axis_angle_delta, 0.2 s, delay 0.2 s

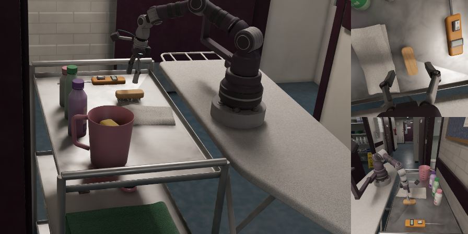R 283 -240 930, 17 0 -98, 1 -100 0, 70. Camera 759 1489 1677, -31 -84 -44, -95 30 9

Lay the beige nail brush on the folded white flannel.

position: 0.3 -0.3 -4.8; rotation: 0.77 0.63 0.11 0.1; gripper: 6.8
